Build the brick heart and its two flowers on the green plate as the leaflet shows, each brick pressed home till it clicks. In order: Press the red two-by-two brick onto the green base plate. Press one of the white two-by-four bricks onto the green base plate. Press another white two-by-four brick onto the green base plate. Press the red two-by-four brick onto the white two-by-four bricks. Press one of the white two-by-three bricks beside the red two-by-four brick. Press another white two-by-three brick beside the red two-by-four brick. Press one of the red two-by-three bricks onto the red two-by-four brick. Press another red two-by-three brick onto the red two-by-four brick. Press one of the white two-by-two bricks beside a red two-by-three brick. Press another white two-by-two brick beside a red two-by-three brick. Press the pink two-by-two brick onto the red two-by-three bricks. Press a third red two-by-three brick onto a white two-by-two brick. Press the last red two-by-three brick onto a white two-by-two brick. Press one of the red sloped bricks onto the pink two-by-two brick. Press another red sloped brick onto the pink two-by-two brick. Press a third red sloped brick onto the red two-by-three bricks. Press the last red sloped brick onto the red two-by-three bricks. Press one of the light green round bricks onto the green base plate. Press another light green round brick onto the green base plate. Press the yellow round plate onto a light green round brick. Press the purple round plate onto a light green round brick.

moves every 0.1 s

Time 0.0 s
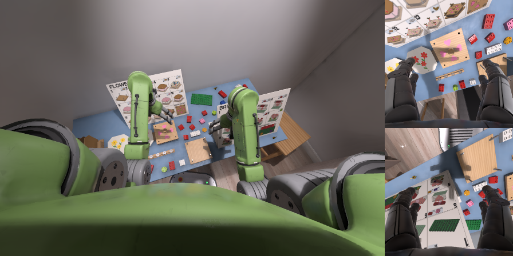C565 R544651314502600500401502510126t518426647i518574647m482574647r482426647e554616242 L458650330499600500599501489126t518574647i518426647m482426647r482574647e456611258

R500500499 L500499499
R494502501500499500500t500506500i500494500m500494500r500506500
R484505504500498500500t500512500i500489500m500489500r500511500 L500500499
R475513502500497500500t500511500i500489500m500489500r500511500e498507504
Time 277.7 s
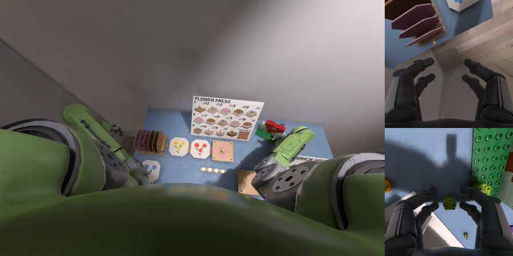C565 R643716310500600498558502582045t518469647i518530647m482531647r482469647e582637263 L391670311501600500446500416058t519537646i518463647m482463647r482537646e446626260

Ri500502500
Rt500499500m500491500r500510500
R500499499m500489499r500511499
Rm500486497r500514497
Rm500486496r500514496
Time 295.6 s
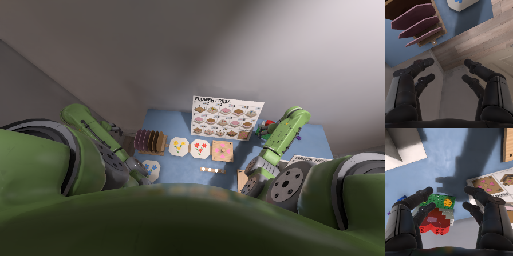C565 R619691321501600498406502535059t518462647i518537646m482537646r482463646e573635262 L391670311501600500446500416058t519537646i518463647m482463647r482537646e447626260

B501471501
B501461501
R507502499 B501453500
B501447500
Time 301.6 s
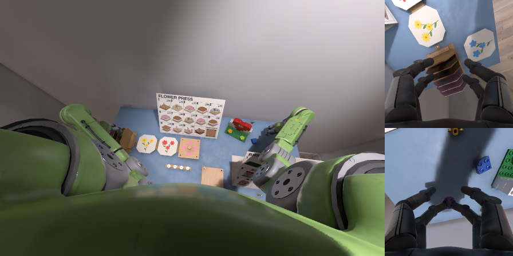C565 R639700330503600501407502536047t518468647i518531647m482514643r482486643e586629273 L391670311501600500446500416058t519537646i518463647m482463647r482537646e446626260

R500457499499505501500
R499461499499505501500
R499468498499504501500
R499477497
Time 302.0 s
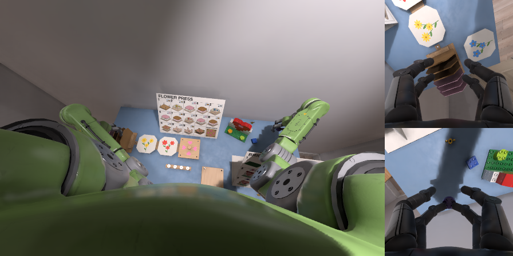C565 R639684330502600500409502542047t518468647i518531647m482514643r482486643e586627273 L391670311501600500446500416058t519537646i518463647m482463647r482537646e446626260

R500486497500501500500
R500495498500501500500
hold
hold
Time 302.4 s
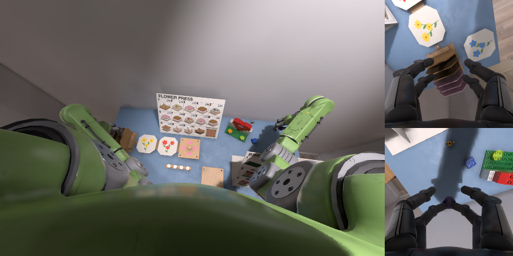C565 R639681330502600500410502544047t518468647i518531647m482514643r482486643e586627273 L391670311501600500446500416058t519537646i518463647m482463647r482537646e446626260

R499500499 B500503500
B498512500
B496524500
B494537500
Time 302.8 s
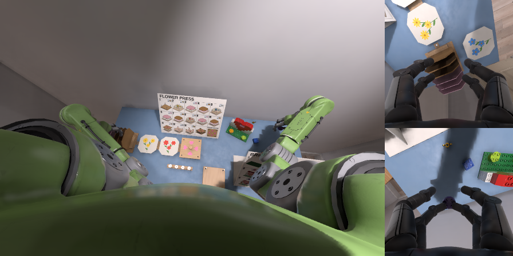C565 R637682329501600500410501544047t518468647i518531647m482514643r482486643e582627273 L390669311500600500446500416058t519537646i518463647m482463647r482537646e443626259

B492546500
B491553500
B491556500
B491556500
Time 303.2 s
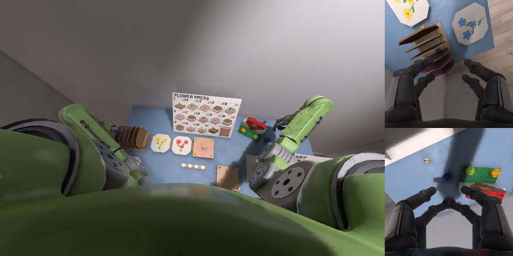C565 R638680329502600500410502543047t518468647i518531647m482514643r482486643e586627273 L391670311501600500446501416058t519537646i518463647m482463647r482537646e447626260

B492551500
B493545499
B494535499
B496524500
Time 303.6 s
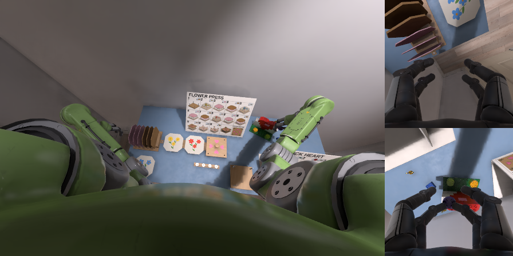C565 R639680329503600500410502544047t518468647i518531647m482514643r482486643e588627273 L392670311501600500446501416058t519537646i518463647m482463647r482537646e448626260

B498511501
hold
hold
hold
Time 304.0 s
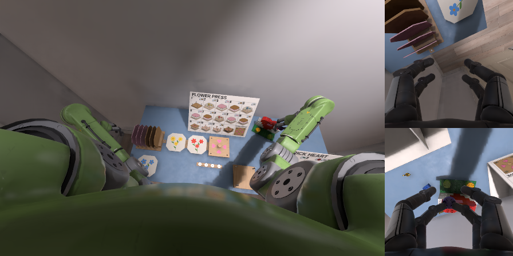C565 R639681329502600500410502544047t518468647i518531647m482514643r482486643e587627273 L392669311501600500446500416058t519537646i518463647m482463647r482537646e447626260

hold
hold
hold
hold
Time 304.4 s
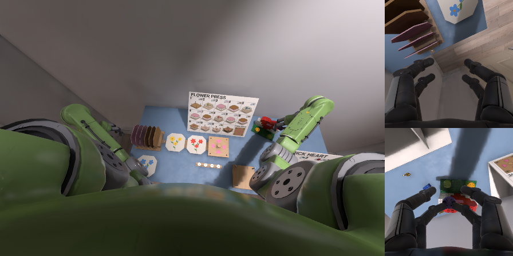C565 R639681329502600500410502544047t518468647i518531647m482514643r482486643e586627273 L391670311501600500446500416058t519537646i518463647m482463647r482537646e447626260

hold
hold
R502511498500501500500
R502523497500502500500
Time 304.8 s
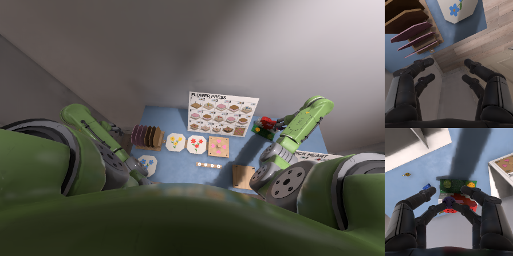C565 R639683329502600500410502544047t518468647i518531647m482514643r482486643e586627273 L391670311501600500446500416058t519537646i518463647m482463647r482537646e446626260

R501534497500503500500
R500540497500504500500
R500541497500504500500
R501536498501504499500
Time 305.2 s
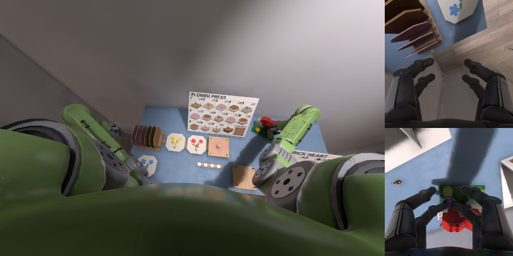C565 R639699328501600499413502549047t518468647i518531647m482514643r482486643e587629273 L391670311501600500446500416058t519537646i518463647m482463647r482537646e447626260

R501528498
R501520497
R501509498
R500502499500501500500
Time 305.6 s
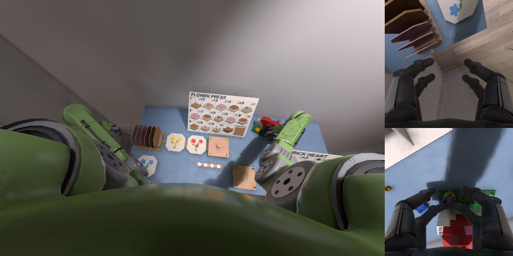C565 R640709328502600499414502550047t518468647i518531647m482514643r482486643e587630274 L391670311501600500446500416058t519537646i518463647m482463647r482537646e446626260

hold
hold
hold
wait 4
R499500499501500499500
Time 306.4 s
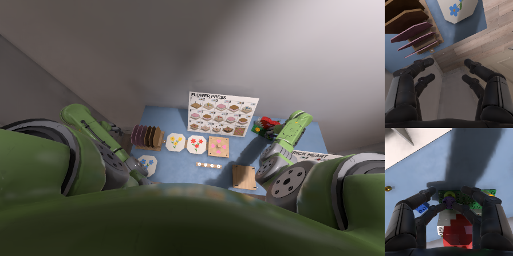C565 R640709328502600499414502551047t518468647i518531647m482514643r482486643e587629274 L391670311501600500446500416058t519537646i518463647m482463647r482537646e446626260

R498502500502500498500
R498503500502500498500
R498503499
R499502499
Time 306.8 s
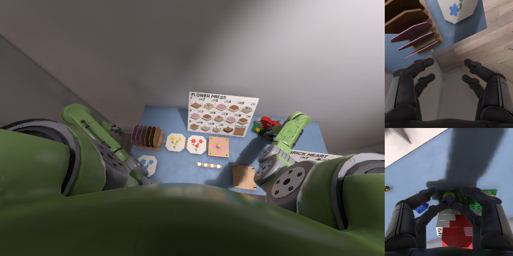C565 R639710328504600501414503551047t518468647i518531647m482514643r482486643e586631273 L391670311501600500446500416058t519537646i518463647m482463647r482537646e446626260

R499501499
R500501499
R500501499
hold
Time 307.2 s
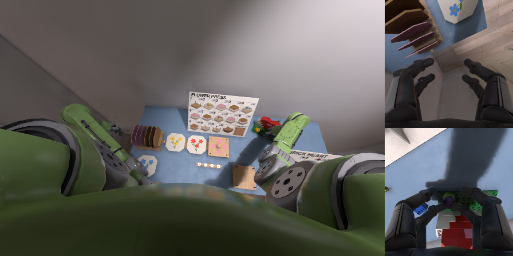C565 R639711328504600501414503551047t518468647i518531647m482514643r482486643e586631273 L391670311501600500446500416058t519537646i518463647m482463647r482537646e446626260

hold
hold
R500500500
hold
